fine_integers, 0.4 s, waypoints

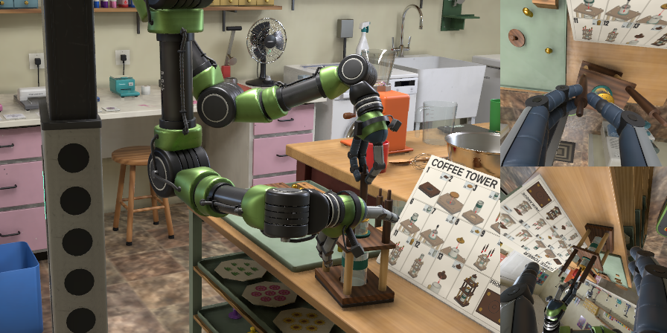R 379 -442 226, 57 54 -62, -81 22 -55, 126, tips 0 -75 146, 12 74 147, -12 74 147. L 526 -162 254, -2 5 -100, 17 -98 -5, 6, tips 0 12 145, 12 -10 146, -12 -13 146. Base. Camera -198 -1606 725, 28 92 -27, 96 -29 2
37888,-44215,22557,-15569,16170,-116,12610,0,-7487,14558,1151,7365,14673,-1152,7364,14674,52637,-16209,25443,-30764,-2678,201,620,0,1196,14467,1152,-989,14552,-1151,-1280,14607,0,0,0

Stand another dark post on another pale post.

37898,-44214,22551,-15603,16138,-91,12610,0,-7483,14560,1152,7361,14675,-1151,7361,14675,53027,-16002,24898,-30936,-2678,456,0,0,57,14025,1151,-295,14244,-1152,220,13907,41,-35,-1
